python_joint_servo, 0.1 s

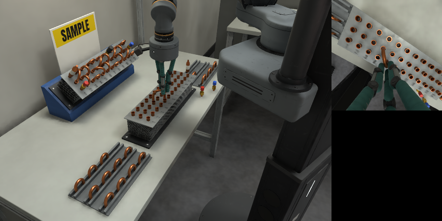R joints 15 -67 44 131 3 5 126, 384 179 147, 0 1 -100, 98 17 0, 11. Torso joints 871. Base. Camera -292 692 678, 64 -49 -60, -61 -79 0
arm.servo_j([0.270, -1.170, 0.761, 2.294, 0.054, 0.093, 2.196])
arm.gripper.move(0.011)
torso.move(0.871)
base.move(0.000, 0.000, 0.000)

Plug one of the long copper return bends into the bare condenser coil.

arm.servo_j([0.296, -1.197, 0.783, 2.272, 0.108, 0.092, 2.145])
arm.gripper.move(0.000)
